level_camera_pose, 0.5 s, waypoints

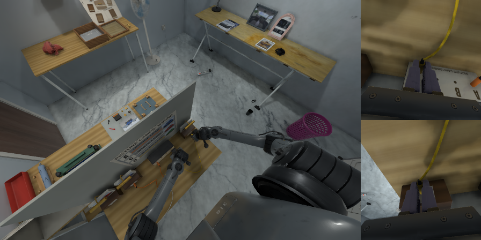R 106 920 302, -24 94 25, -73 0 -68, 11. L -42 923 165, -23 94 25, -73 0 -68, 11. Base. Camera 979, 0 90 43, 100 0 0
R527730325476594525427500432011 L490731291477594525427500432011 B500500500

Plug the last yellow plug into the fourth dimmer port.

R524731329477594525427500432000 L487731294477594525427500432000
